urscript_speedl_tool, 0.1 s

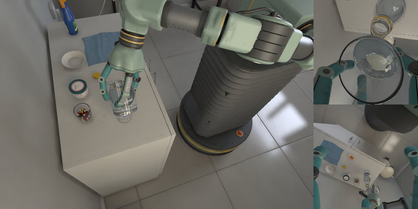R 141 173 648, 0 100 0, 33 0 -94, 142, tips 0 -82 147, 71 41 147, -71 41 147. L -79 466 302, -23 85 -47, 59 50 63, 62, tips 0 60 151, 19 -22 149, -19 -21 149. Camera 1508, 5 86 52, 100 -6 0

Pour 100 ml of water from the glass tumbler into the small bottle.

speedl(in_tool([0.000, 0.000, 0.000, 0.00, 0.00, 0.00]), a=5) # right
rq_move(0) # right
set_thumb([0.000, 0.000, 0.000]) # right
set_index([0.000, 0.000, 0.000]) # right
set_middle([0.000, 0.000, 0.000]) # right
speedl(in_tool([0.003, -0.001, -0.003, 0.13, -0.20, 0.11]), a=5) # left
rq_move(169) # left
set_thumb([0.000, 0.000, 0.000]) # left
set_index([0.000, 0.000, 0.000]) # left
set_middle([0.000, 0.000, 0.000]) # left
